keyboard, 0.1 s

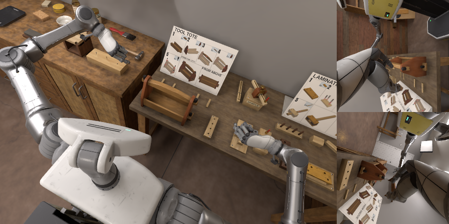R 404 720 413, -20 27 94, -98 -9 -18, 18, tips 15 27 134, 16 74 135, 7 47 80, -11 43 71. L -149 664 743, 62 73 29, -42 0 91, 38, tips 12 -13 134, 16 -88 136, 7 -47 80, -11 -43 71. Base. Camera 1815, 9 84 54, 99 -10 0

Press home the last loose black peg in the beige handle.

R> x1
